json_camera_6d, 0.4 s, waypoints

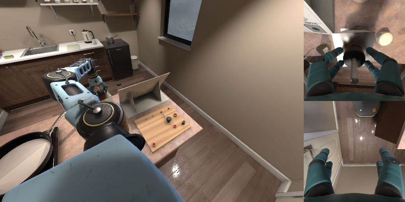R 495 250 170, 0 71 71, -53 -60 60, 112, tips 19 -66 131, 19 66 131, -19 66 131, -19 -66 131. L -391 -68 769, 0 71 70, -79 43 -44, 52, tips 19 34 131, 19 -34 130, -19 -34 131, -19 34 131. Base. Head 58 45. Camera 1582, 0 -71 -71
{"right": {"position": [0.495, 0.250, 0.170], "rotation": [-0.848, 0.373, -0.376, -0.530, -0.600, 0.600], "gripper": 0.112, "thumb": [0.019, -0.066, 0.131], "index": [0.019, 0.066, 0.131], "middle": [-0.019, 0.066, 0.131], "ring": [-0.019, -0.066, 0.131]}, "left": {"position": [-0.391, -0.068, 0.769], "rotation": [0.613, 0.554, -0.563, -0.790, 0.428, -0.440], "gripper": 0.052, "thumb": [0.019, 0.034, 0.131], "index": [0.019, -0.034, 0.130], "middle": [-0.019, -0.034, 0.131], "ring": [-0.019, 0.034, 0.131]}, "base": [0.000, 0.000, 0.000], "head": [1.011, 0.784]}

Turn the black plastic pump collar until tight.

{"right": {"position": [0.495, 0.250, 0.171], "rotation": [-0.848, 0.374, -0.375, -0.530, -0.601, 0.599], "gripper": 0.112, "thumb": [0.019, -0.066, 0.131], "index": [0.019, 0.066, 0.131], "middle": [-0.019, 0.066, 0.131], "ring": [-0.019, -0.066, 0.131]}, "left": {"position": [-0.391, -0.068, 0.769], "rotation": [0.994, -0.080, 0.072, 0.108, 0.695, -0.711], "gripper": 0.052, "thumb": [0.019, 0.034, 0.131], "index": [0.019, -0.035, 0.130], "middle": [-0.019, -0.034, 0.131], "ring": [-0.019, 0.034, 0.131]}, "base": [0.000, 0.000, 0.000], "head": [1.009, 0.784]}
